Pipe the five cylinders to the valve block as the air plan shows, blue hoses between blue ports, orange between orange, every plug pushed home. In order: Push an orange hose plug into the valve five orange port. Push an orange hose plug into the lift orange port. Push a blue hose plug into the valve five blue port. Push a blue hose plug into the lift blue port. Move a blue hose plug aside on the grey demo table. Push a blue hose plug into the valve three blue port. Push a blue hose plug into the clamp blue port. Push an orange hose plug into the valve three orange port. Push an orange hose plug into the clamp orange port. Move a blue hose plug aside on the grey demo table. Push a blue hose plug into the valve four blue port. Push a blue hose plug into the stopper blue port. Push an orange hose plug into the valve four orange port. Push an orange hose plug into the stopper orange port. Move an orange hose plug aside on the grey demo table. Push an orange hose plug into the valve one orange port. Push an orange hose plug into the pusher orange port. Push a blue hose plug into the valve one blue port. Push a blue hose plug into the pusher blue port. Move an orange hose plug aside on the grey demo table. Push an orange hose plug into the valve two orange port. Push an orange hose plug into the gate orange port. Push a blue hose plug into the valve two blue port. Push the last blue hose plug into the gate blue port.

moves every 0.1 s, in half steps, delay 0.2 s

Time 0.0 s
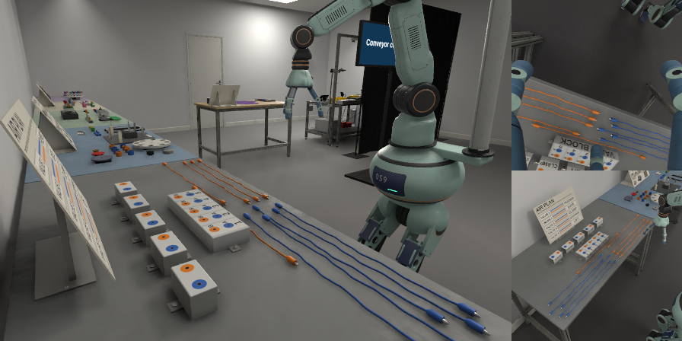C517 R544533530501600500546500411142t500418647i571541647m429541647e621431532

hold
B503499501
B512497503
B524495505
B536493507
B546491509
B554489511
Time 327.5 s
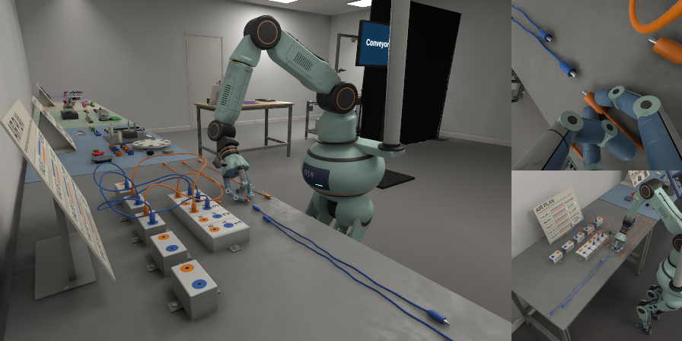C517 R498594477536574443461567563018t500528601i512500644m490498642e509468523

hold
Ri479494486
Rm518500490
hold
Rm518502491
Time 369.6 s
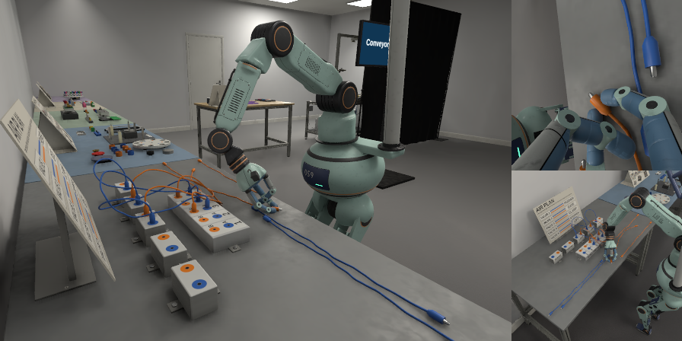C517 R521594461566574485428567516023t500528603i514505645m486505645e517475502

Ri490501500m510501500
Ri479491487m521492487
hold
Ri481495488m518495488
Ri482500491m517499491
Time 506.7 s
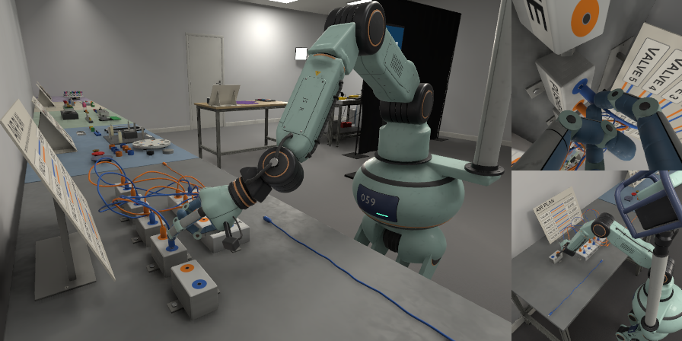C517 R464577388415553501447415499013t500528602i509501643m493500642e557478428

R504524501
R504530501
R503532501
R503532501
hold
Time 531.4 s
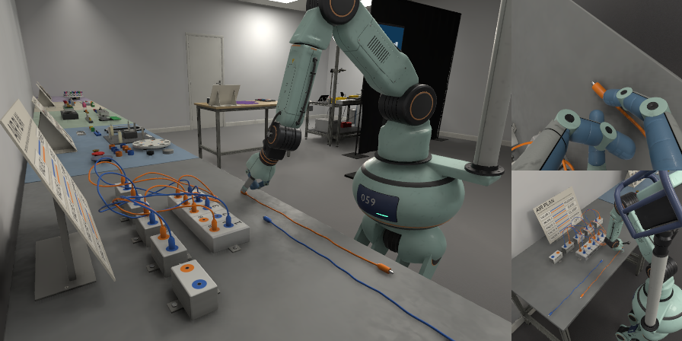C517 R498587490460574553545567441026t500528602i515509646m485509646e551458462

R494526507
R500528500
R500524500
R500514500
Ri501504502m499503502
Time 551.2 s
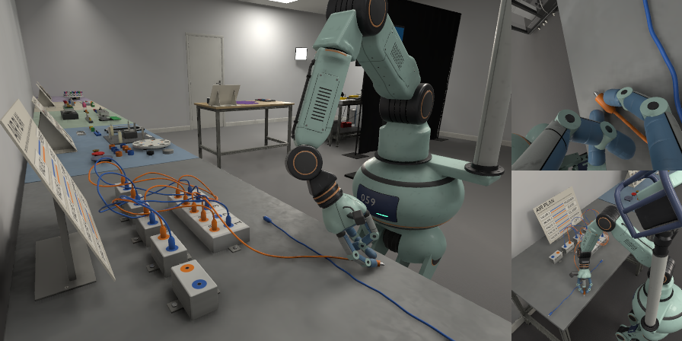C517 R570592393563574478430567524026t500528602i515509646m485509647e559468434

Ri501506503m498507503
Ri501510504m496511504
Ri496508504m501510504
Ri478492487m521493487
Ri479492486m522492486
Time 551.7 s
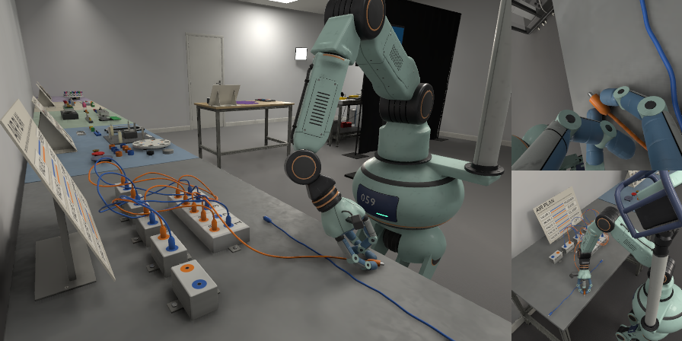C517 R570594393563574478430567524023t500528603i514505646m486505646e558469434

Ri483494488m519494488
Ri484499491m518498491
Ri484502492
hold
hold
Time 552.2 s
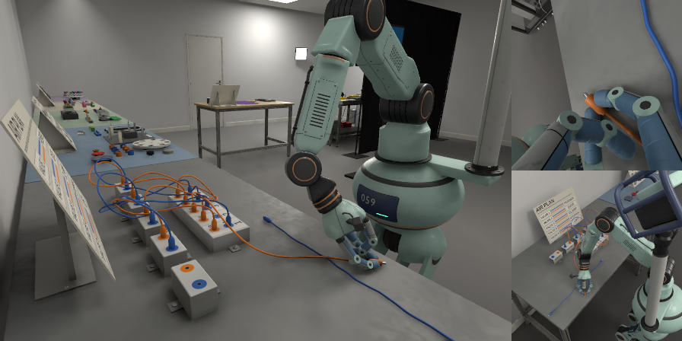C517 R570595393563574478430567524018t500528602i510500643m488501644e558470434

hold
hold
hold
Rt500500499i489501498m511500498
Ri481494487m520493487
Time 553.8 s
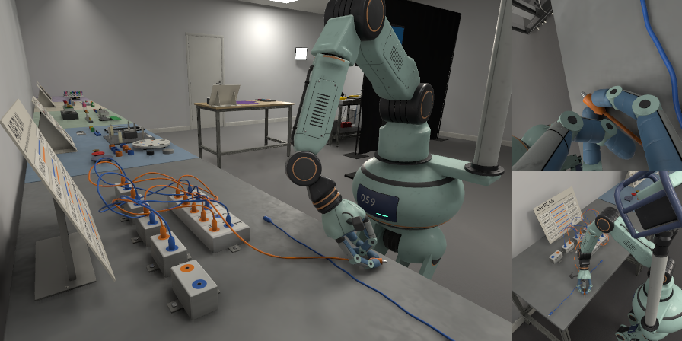C517 R570595393563574478430567524018t500528603i510497642m488498642e558470434

R490406495509502524500
R469398490512504534500
R447402483516504539500
R432410478518504543500
R423418475516504543500
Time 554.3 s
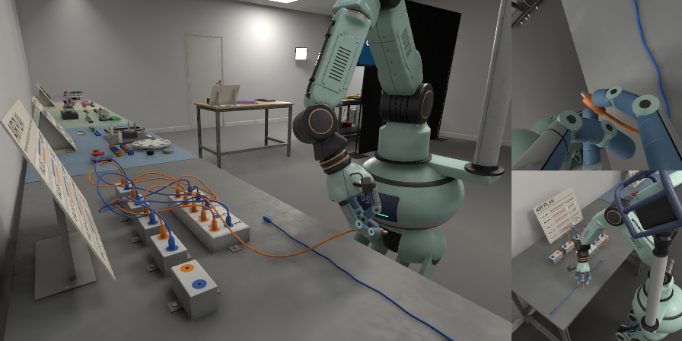C517 R566573392549585482420553529018t500528602i510497642m488498642e571451442

R416424473516504543500
R413428472518504543500
R413430472518504543500
R411430473517504545500
R411434471517506545500
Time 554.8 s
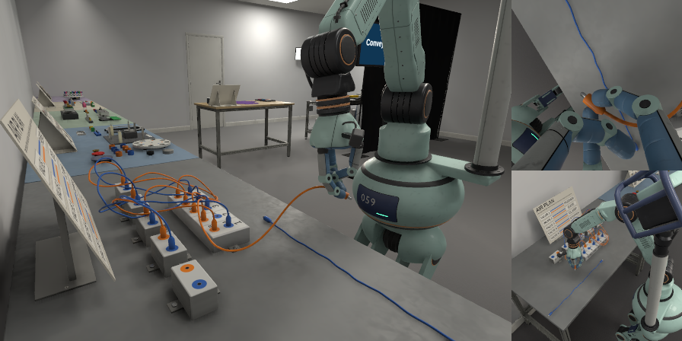C517 R544551387512599496409513538018t500528603i510497642m488499642e582442447

R408440470517506545500
R403454467518504544500
R398470465518504544500
R394494460518504544500
R396516459517504545500
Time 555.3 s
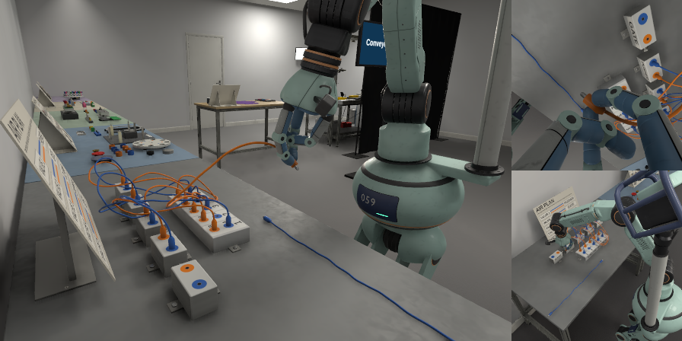C517 R518534380473596512414470541018t500528602i510497642m488499642e581446440

R398540461517504545500
R403560463517504547500
R417580471517504547500
R430596479516502543500
R451606488510500528500
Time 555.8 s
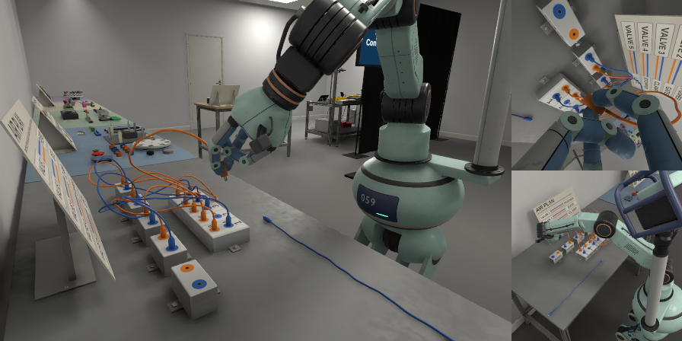C517 R489538371440574529435433537018t500528603i510497642m488499642e572467423

R470608498
R481596505
R486586507
R491568505
R495552504
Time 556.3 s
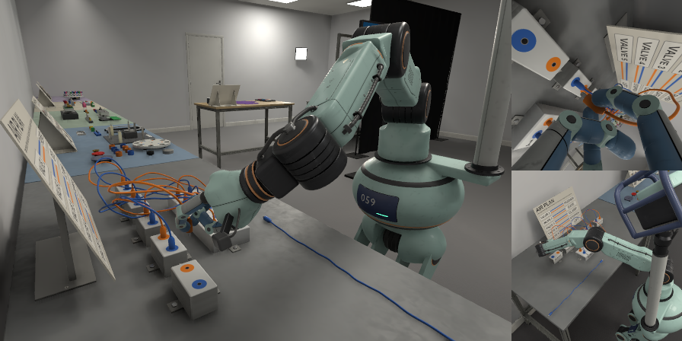C517 R477563369427558535451419532018t500528602i510497642m488499642e566491413

R496528501500500500500
R498510501
hold
hold
R501508502499502503500
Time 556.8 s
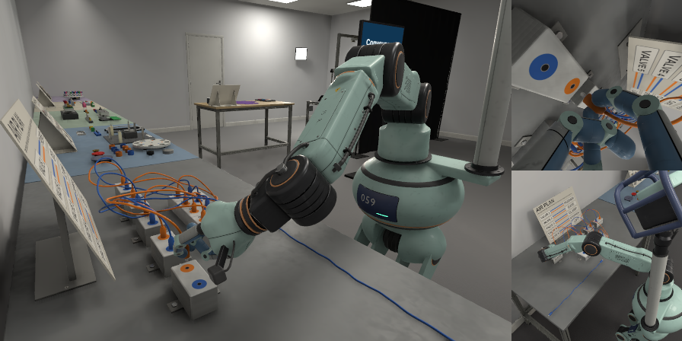C517 R475575370427558535451419532018t500528603i510497642m488499642e564498412

R501516502496504506500
R501512502
R500504500499502503500
R500500500
hold
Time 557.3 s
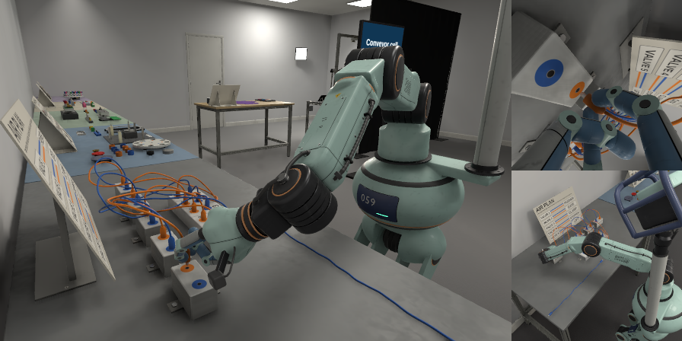C517 R475577370426557536454418534018t500528602i510497642m488499642e564499412

hold
R500504500
R500508500
R500512500
R500512500
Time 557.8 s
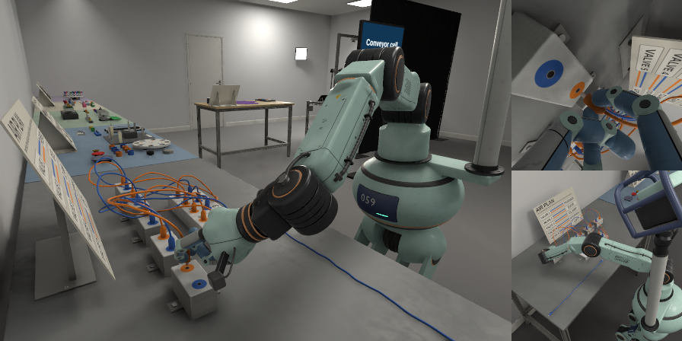C517 R475577370426556536455418534018t500528603i510497642m488499642e564500411

R500508500
hold
hold
hold
R502508499
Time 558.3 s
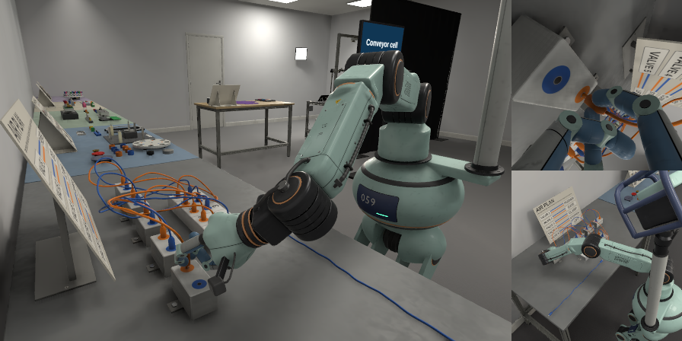C517 R475579370425556536455418534018t500528602i510497642m489500643e564502411

R502512499
R502512499
R500512500
R500514500
hold
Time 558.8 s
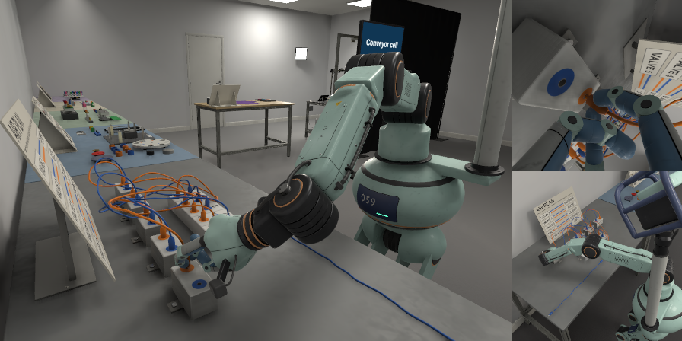C517 R475580370425556536455418534017t500528603i511498642m489502643e564502411

R499504503
R497498503
hold
hold
hold
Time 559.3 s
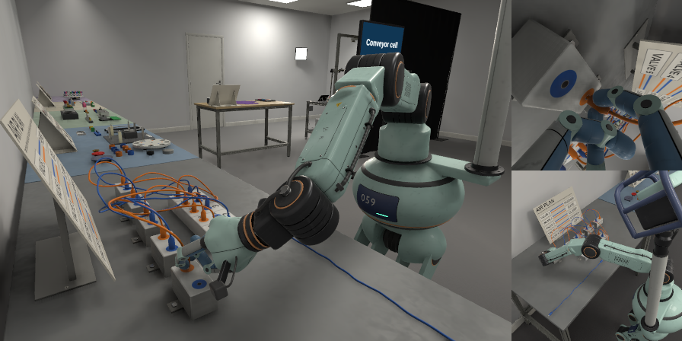C517 R475580370425556536455418534017t500528602i511498642m490504643e564503411

Ri501503500m501501498
Rt500500499i510506499m490506499
hold
Ri510506498m490505498
R500498500i504506503m497502502
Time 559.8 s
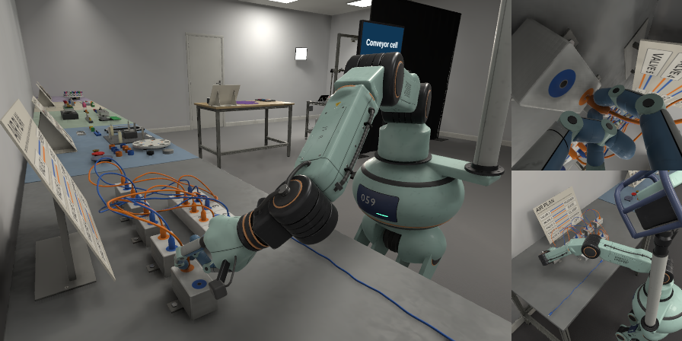C517 R475580370426556536455418534021t500528602i514499641m488505642e564502411

Ri497504505m502500504
Rt500500501i492502503m506498503
Ri494501503m505499503
Ri497501502
Ri499501502
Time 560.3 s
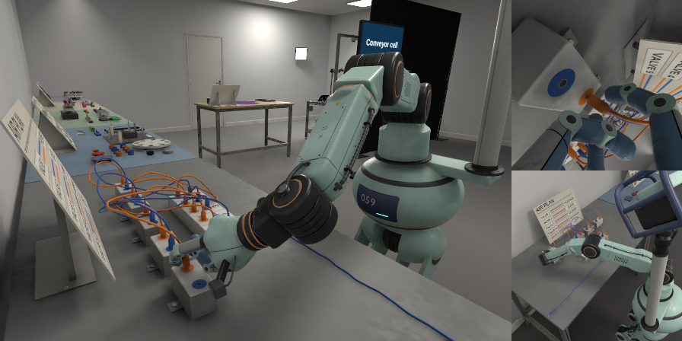C517 R475580370426556536455418534029t500528602i518507644m482509644e564502411

hold
hold
R501490497
R505482496
R506486498
R502496499
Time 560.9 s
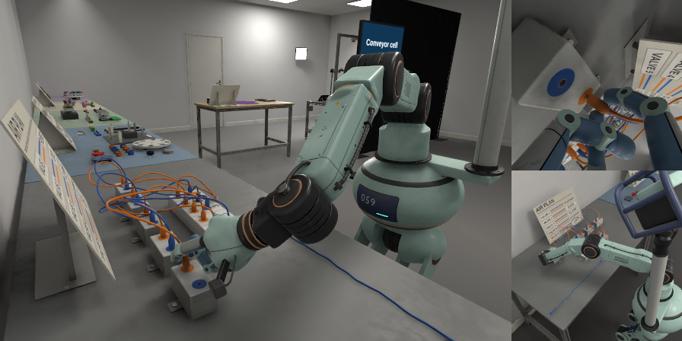C517 R475580370426556536455418534026t500528603i516508647m485508646e564502411

hold
hold
R500500500i492496500m510495499
Ri480489487m520489487
Ri480489487m520489487
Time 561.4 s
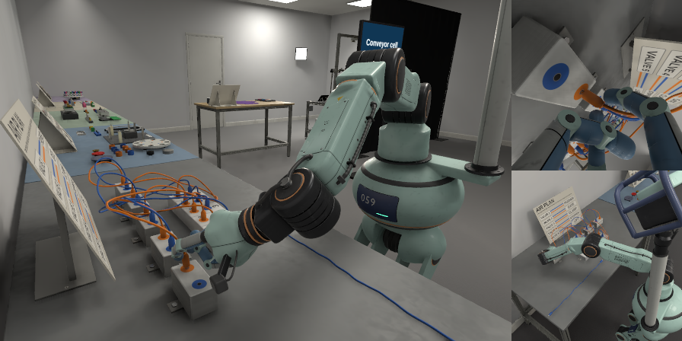C517 R476578370426556536455418534026t500528603i515508647m485508646e564501411

Ri489494494m520490486
Ri480492486m521493485
Rm522495485
Ri478493485m522496485
Rm522497485
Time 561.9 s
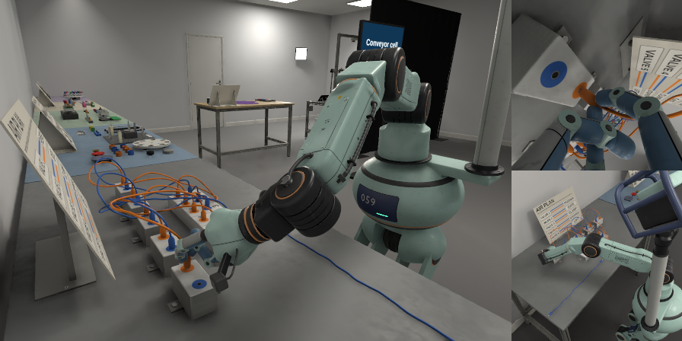C517 R476577370425556536455418534015t500528603i511501644m493501642e564500411

Rt500500499
hold
hold
R497506503
R495506508
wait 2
R501514502
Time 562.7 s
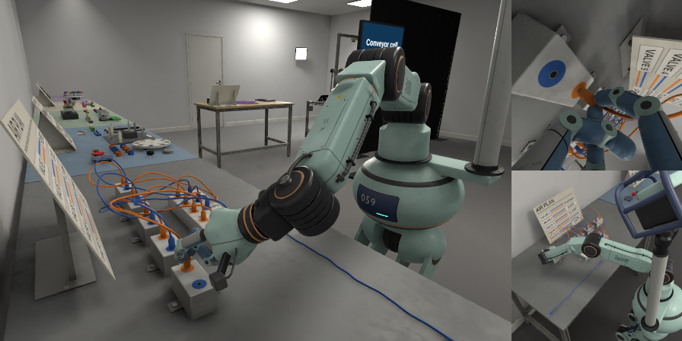C517 R475577370425556536455418534014t500528602i511500643m494501641e564500411

R501522502
R501528502
R501532502
R501532502t500500499
hold
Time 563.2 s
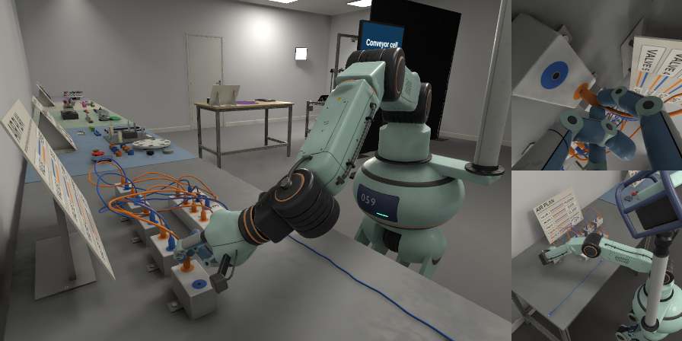C517 R476578370425556536456417535016t500528602i513503644m496504641e564501411

R497518503
R496508506t500500501
R496508506t500500502
hold
hold
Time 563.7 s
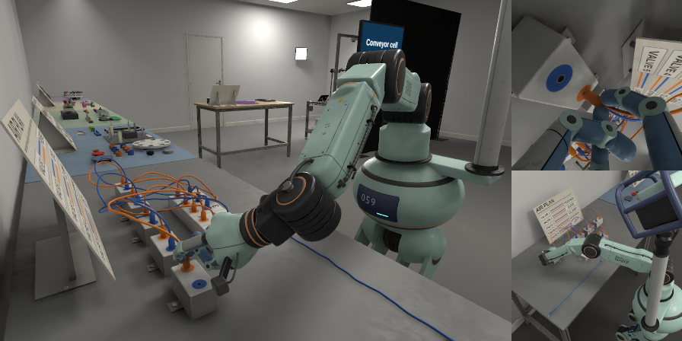C517 R476579370425555536456417535018t500528601i514505644m496507641e564501411

hold
R498506507
R498504511
R499510509
R501520504
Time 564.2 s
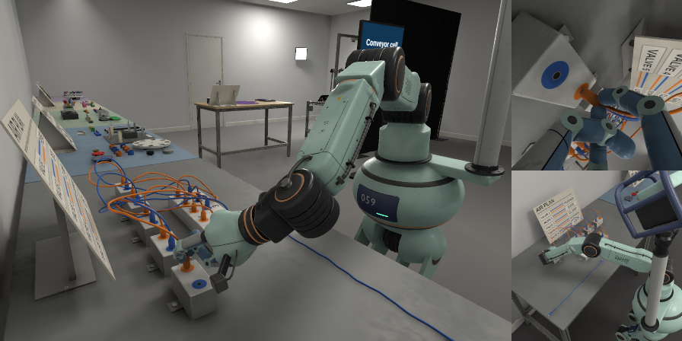C517 R475578371425556536455418535015t500528603i513502644m496504640e564500411

R503528501
R503532503
R501530504
hold
R498514505
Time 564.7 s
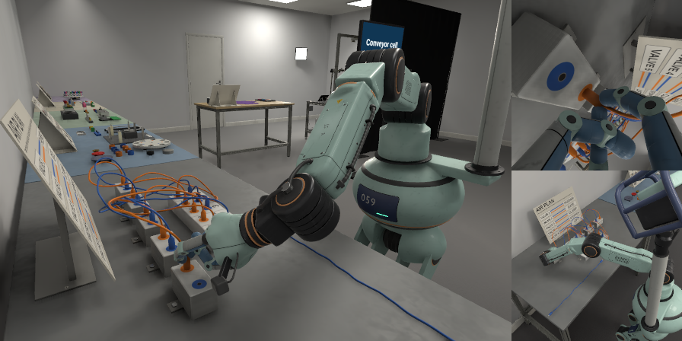C517 R476580371425555536456417535017t500528603i513505644m496506641e564501411

R496504506
R497502503
hold
hold
hold
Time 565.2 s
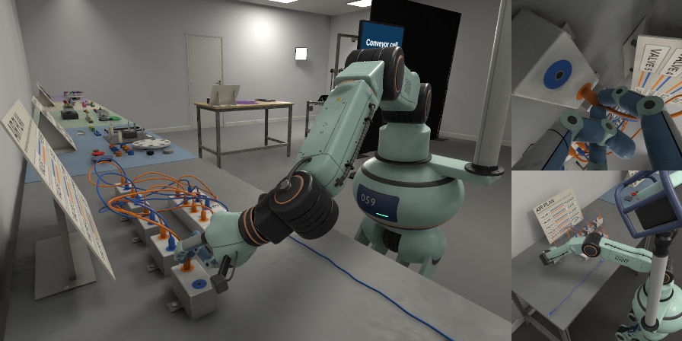C517 R476579371425556536455418535015t500528603i513502644m496504640e564500412

Rt500500499i509505498m488507502
Rm489506501
Ri510506498m490506499
Ri508505500m490505502
Rt500500501i499502503m496502504
Ri493500503m501499504
Ri492499503m503498504
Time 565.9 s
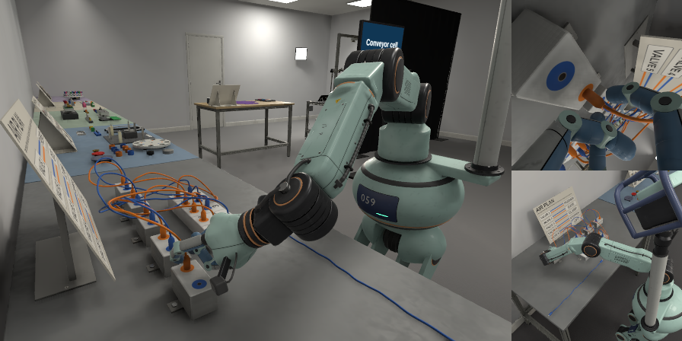C517 R476580371425556536455418534031t500528602i523508642m485510640e564500411

Ri495499502m502498502
hold
Ri498500501
hold
hold
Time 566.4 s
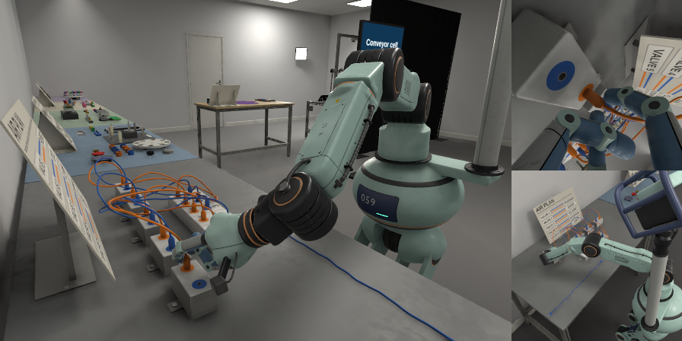C517 R476580371425556536455418534027t500528603i516509646m485509646e564500411

R526480488
R551456477
R553424476
R537406484
R517404494
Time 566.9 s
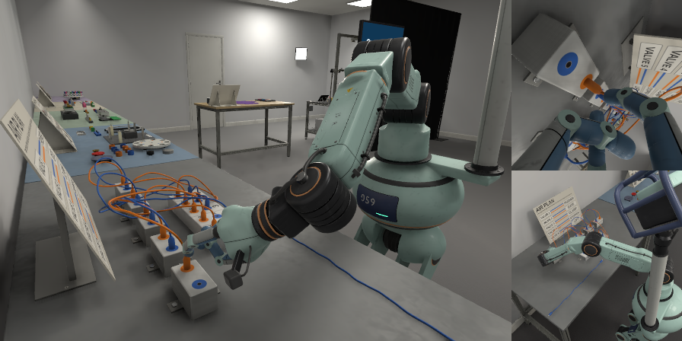C517 R482573368425556536455418534026t500528603i515509647m485509646e567496411

R506416498
R499448498
hold
hold
hold
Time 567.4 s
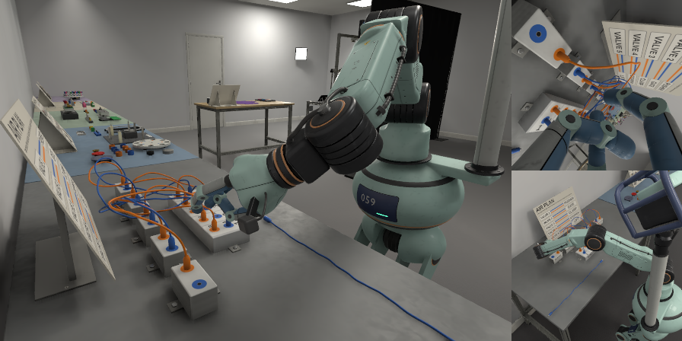C517 R486553367426556536454418535026t500528603i515509647m485509646e571482413

R503468509504498499500
R510440522509492495500
R522446547524474483500
R531468572538458471500
R537482582546450464500
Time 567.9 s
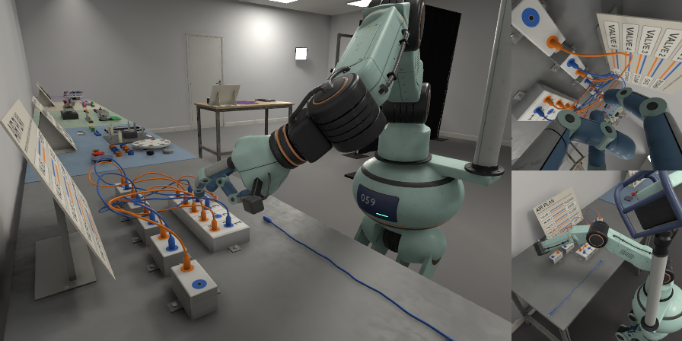C517 R487546370426557535450418528026t500528603i515509647m485509646e573476416

R537490584549448461500
R535496585550448462500
R535498583548448463500
R537500582550448462500
R536500581548450463500
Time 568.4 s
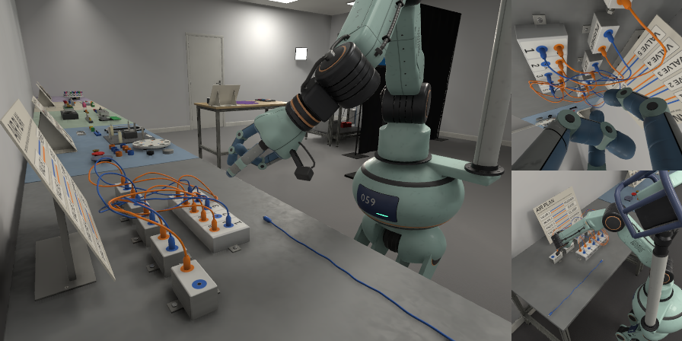C517 R498542392432568527427441465026t500528603i515509647m485509646e578453433

R534506581548450463500
R534512581550450462500
R533522579550448462500
R531532574548448463500
R529544568550448462500
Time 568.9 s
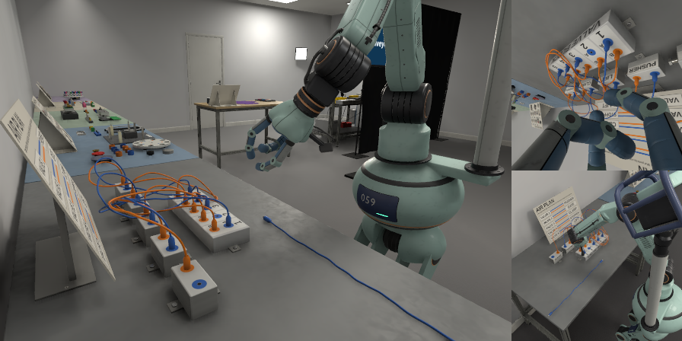C517 R508544414444577530445493416026t500528603i515509647m485509646e583441448

R526556561550450462500
R520570548550450462500
R516580537550448462500
R512584526548446463500
R509586520547448466500
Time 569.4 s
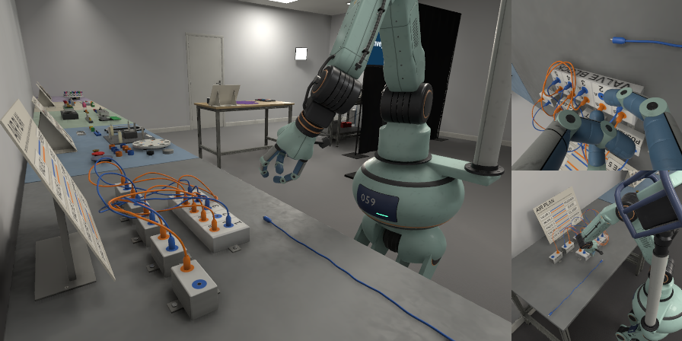C517 R516559430456579542497545411026t500528603i515509647m485509646e581442448

R508584516540456470500
R507576514532466476500
R507564512517480487500
R505548509505494496500
R504526505
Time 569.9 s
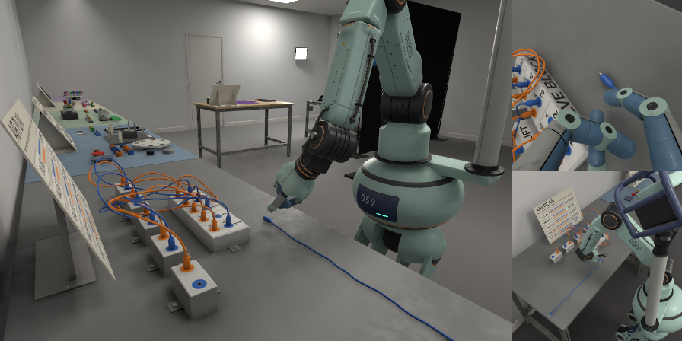C517 R518581435459574553545567440026t500528603i515509647m485509646e570456436

hold
hold
R501500502
R499502503
R490506512500502500500
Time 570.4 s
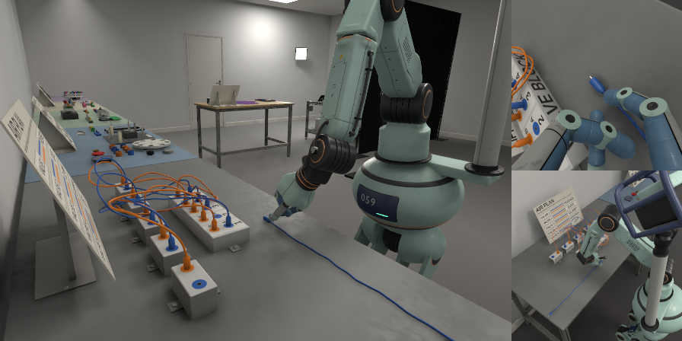C517 R519586436459574553545567441026t500528603i515509647m485509646e567461433

R479510523500506500500
R474512529500508500500
R476514528500508500500
R485520518
R496526506
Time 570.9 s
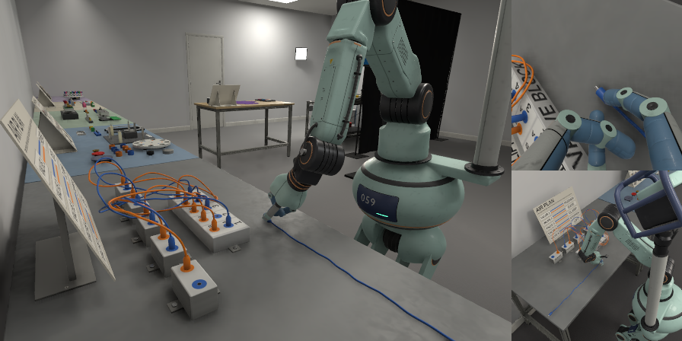C517 R515588441462574555543567439026t500528603i515509647m485509646e564462434

R500526500
R500524500
R500516500
Ri502504502m499504503
Ri503509503m499509504
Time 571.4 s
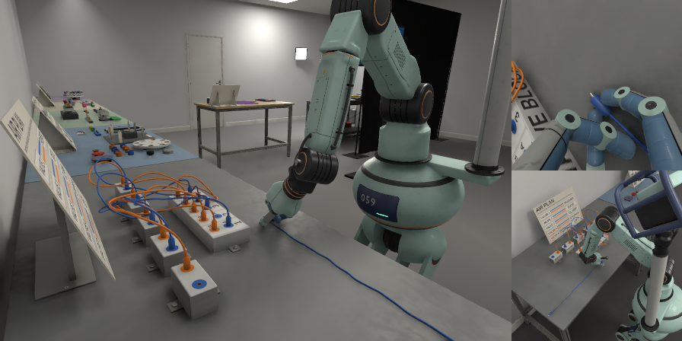C517 R514594443462574555542567439023t500528603i514505645m486505645e560467433

Ri504514504m498513505
Ri505518505m497517505
Ri490505501m510505501
Rt500500499i480494489m522492487
Rm521492486
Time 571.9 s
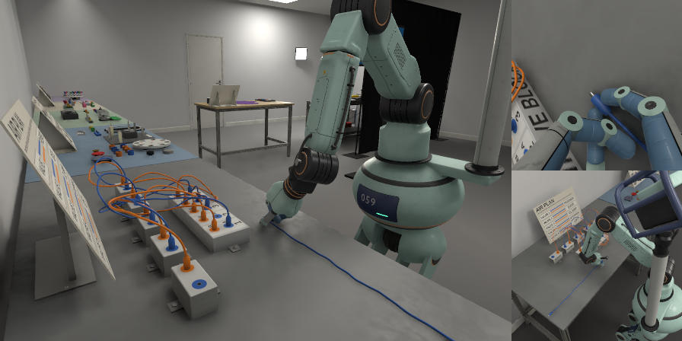C517 R513593443462574555542567439023t500528603i514506646m487506646e560467433

Ri483497490m518495488
Rt500500501i483501492m517500491
hold
Ri484502493
hold
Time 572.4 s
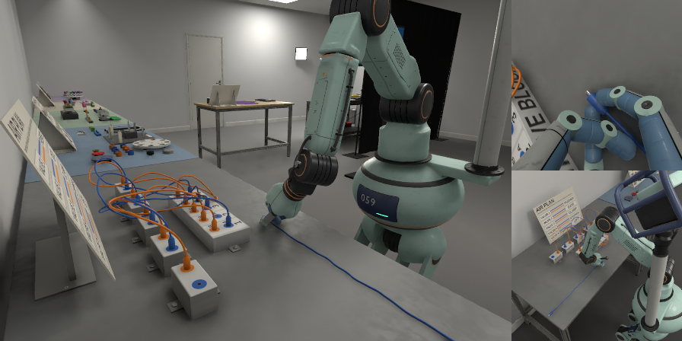C517 R514595443462574555542567439018t500528602i512501644m490500644e560468433

hold
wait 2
Rt500500499i480494488m518495488
Ri480494487
hold
Ri480497488m518498489
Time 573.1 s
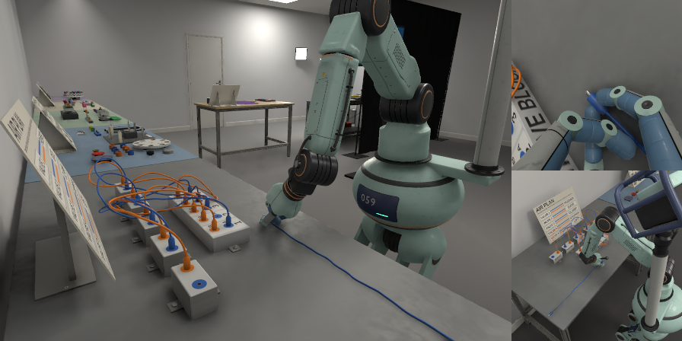C517 R513595443462574555542567439018t500528602i512500644m490499643e560468433

Ri481498489m518499490
hold
hold
hold
hold
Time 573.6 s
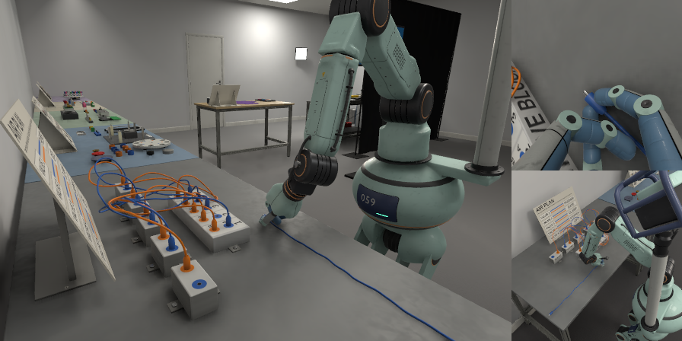C517 R513595443462574555542567439018t500528602i512499643m490498642e560468433

R500474500497500503500
R499444503492504503500
R495422508485522493500
R487414516473544480500
R472426529462556471500
R460446547454558468500
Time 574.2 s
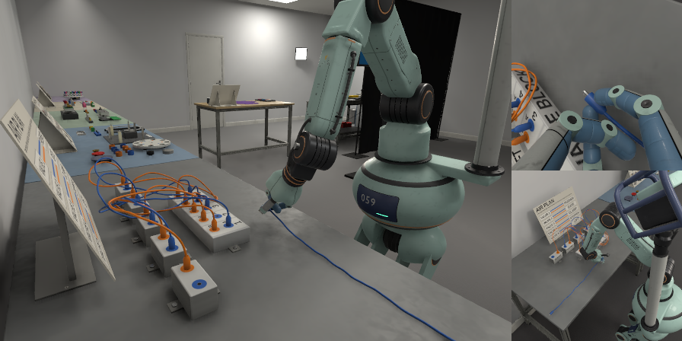C517 R513585444466578553538563432018t500528602i512499643m490498642e564459439

R452466560447556471500
R450478567442554475500
R448486568436552483500
R446488562433548491500
R444480538429540505500
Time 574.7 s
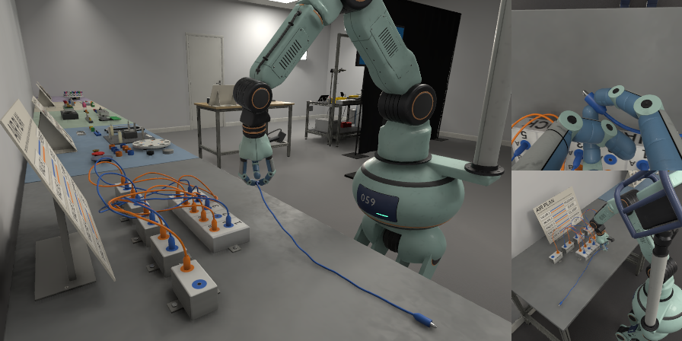C517 R505572456509598519505518402018t500528602i512499643m490498642e559450463

R443468506427534516500
R454460468427528527500
R467460438429526532500
R475464415436528540500
R478474406446528543500
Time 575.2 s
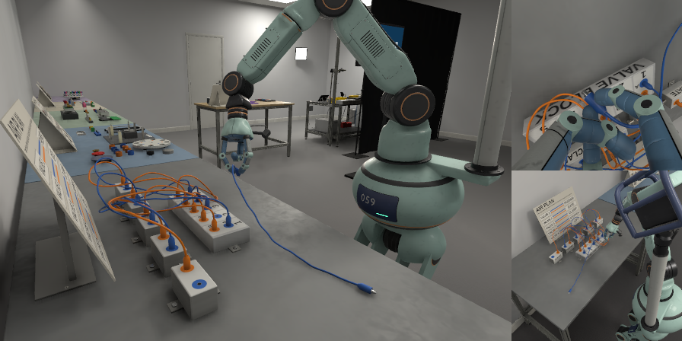C517 R491565459498588452474453416018t500528602i512499643m490497642e555450483

R480504409465516532500
R479540420484500514500
R485566442494494500500
R492576467497494492500
R498568482499496492500
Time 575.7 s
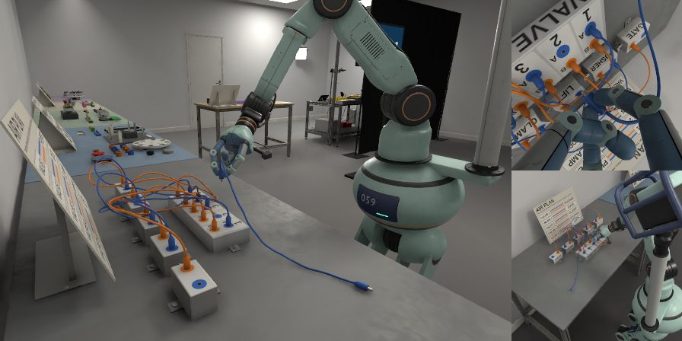C517 R482562436466557426482418445018t500528602i512499643m490497642e552453479

R500554489500498494500
R502532493
hold
R502502499
hold
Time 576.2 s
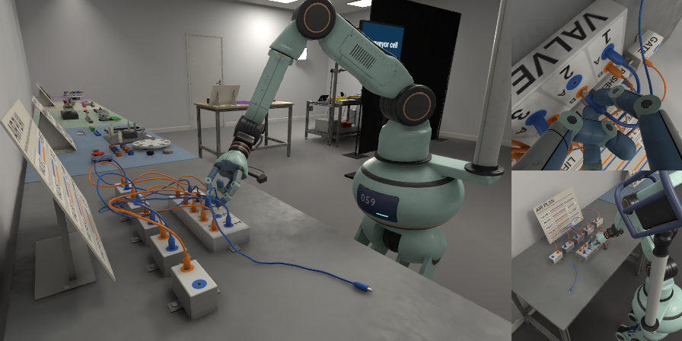C517 R481577430471558424479419446018t500528602i512499643m490497642e542465477

hold
hold
hold
hold
hold
